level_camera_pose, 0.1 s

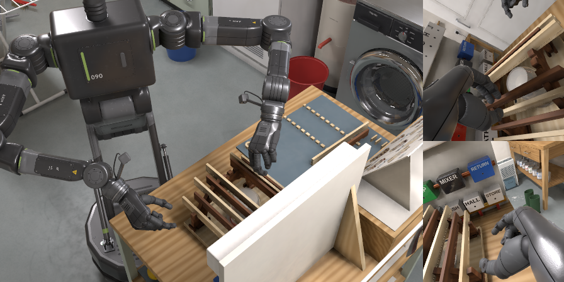R -139 1098 767, 80 57 18, 22 0 -98, 30, tips 15 16 124, 15 78 126, 7 44 74, -10 40 66, -21 39 60. L 124 1052 893, 20 94 -29, 56 13 82, 14, tips 14 -32 124, 23 -62 125, 6 -61 125, -10 -41 60, -22 -39 55. Base. Camera 2107, -2 72 69, 100 2 0
R465775442580557518522500402030t500500500i500500500m500500500r500500500l500500500 L531763473520594471556513582014t500500500i500500500m500500500r500500500l500500500 B500500500

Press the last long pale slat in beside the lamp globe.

R465775441580557518522500402030i500501500m500500499 L542767483520594473541517590015m500499500r500501505l501499503
